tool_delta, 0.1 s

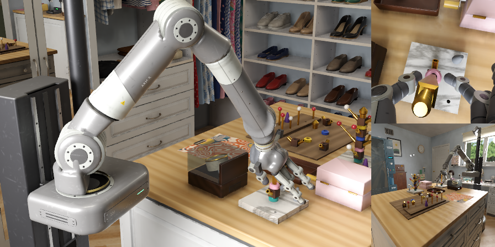R 268 735 1463, 24 89 38, 79 4 -61, 41, tips 0 -33 175, 30 112 167, 0 31 177, -30 110 168. Base. Camera 823, -1 34 94, 100 2 0

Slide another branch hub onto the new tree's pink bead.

R500500500500500500503t500499501i500511491m500501501r500513491 B500500500
